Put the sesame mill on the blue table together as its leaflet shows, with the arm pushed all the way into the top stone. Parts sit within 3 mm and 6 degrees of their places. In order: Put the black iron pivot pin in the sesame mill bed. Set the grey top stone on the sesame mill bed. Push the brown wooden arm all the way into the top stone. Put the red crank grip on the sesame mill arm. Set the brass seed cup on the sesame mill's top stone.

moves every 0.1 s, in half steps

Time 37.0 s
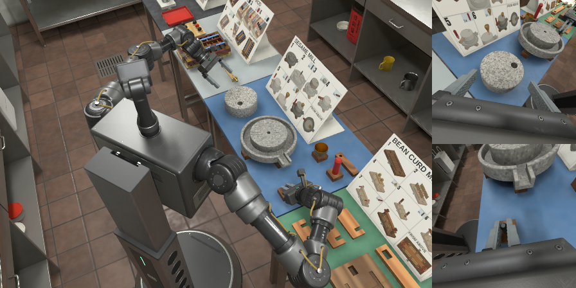C550 R542831465463564567587500548013e546788361 L485806602568561459449500414110e399751580

hold
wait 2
R500476500
R499452504
R493432523
R488422548 L500500500
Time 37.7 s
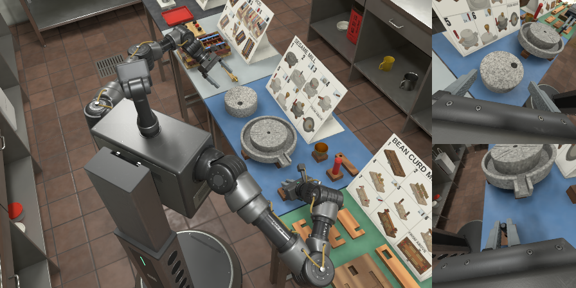C550 R541824466463564567588500548013e549784362 L485806602568561459449500414110e399751580

R483428575500500500500
R480442591e584446576
R481456587500504500500e573454577
R483464575e550486574
R485470571502506502500e529524583
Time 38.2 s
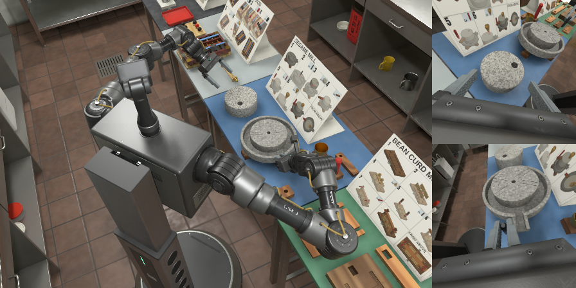C550 R537808486464565567588500547013e568775381 L485806602568562459449500414110e399751580

R484470581502508502500e522550608
R482470593502510500500e523542628
R481474605500514500500e525514634
R482478611500520500500e525488630
R483486605500522498500e516490623
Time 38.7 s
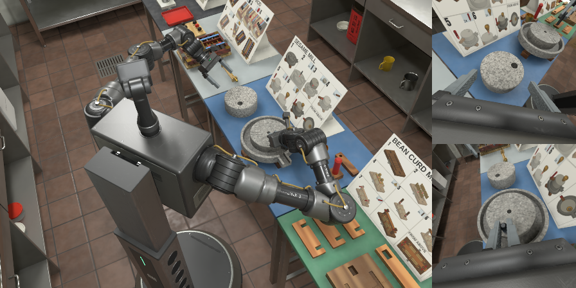C550 R532801513472564571593501536013e574781413 L485806602568562459449500414110e399751580

R486496593500522498500e502498613
R490512566500518500500e497502571
R495528537500510500500e493510527
R500524512502504500500
R500512502502502500500
